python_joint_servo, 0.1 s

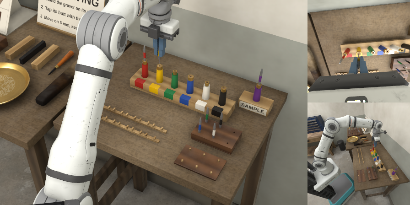R joints 27 36 71 0 73 9, 620 -291 154, 0 0 -100, -59 -81 0, 6. Torso joints 380. Base. Camera -566 -135 1039, 73 -8 -68, -12 -99 -1
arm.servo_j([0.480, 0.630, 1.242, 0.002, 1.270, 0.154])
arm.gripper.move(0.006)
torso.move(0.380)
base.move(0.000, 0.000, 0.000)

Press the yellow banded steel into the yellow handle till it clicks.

arm.servo_j([0.482, 0.634, 1.242, 0.002, 1.266, 0.152])
arm.gripper.move(0.000)
